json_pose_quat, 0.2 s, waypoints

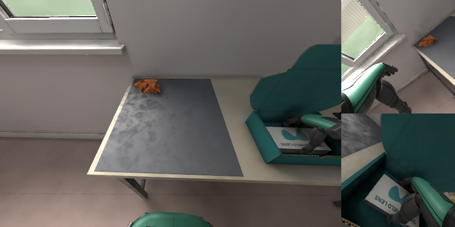R 429 -403 24, 0 0 -100, 100 2 0, 81, tips 15 -1 124, 21 95 125, 4 95 125, -12 95 122, -28 92 108. L 390 450 286, 0 0 -100, -100 0 0, 96, tips 15 12 123, 21 -106 124, 4 -106 125, -13 -107 122, -28 -104 102. Base. Head 3 34. Camera 190 5 395, 67 5 -74, 6 -100 -1
{"right": {"position": [0.429, -0.403, 0.024], "rotation": [0.002, 0.700, 0.714, 0.000], "gripper": 0.081, "thumb": [0.015, -0.001, 0.124], "index": [0.021, 0.095, 0.125], "middle": [0.004, 0.095, 0.125], "ring": [-0.012, 0.095, 0.122], "little": [-0.028, 0.092, 0.108]}, "left": {"position": [0.390, 0.450, 0.286], "rotation": [0.000, 0.707, -0.707, 0.000], "gripper": 0.096, "thumb": [0.015, 0.012, 0.123], "index": [0.021, -0.106, 0.124], "middle": [0.004, -0.106, 0.125], "ring": [-0.013, -0.107, 0.122], "little": [-0.028, -0.104, 0.102]}, "base": [0.000, 0.000, 0.000], "head": [0.058, 0.594]}

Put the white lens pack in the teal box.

{"right": {"position": [0.430, -0.403, 0.022], "rotation": [0.000, 0.698, 0.716, 0.002], "gripper": 0.066, "thumb": [0.015, 0.021, 0.124], "index": [0.021, 0.082, 0.126], "middle": [0.004, 0.089, 0.125], "ring": [-0.013, 0.091, 0.122]}, "left": {"position": [0.391, 0.450, 0.286]}, "base": [0.000, 0.000, 0.001], "head": [0.060, 0.593]}
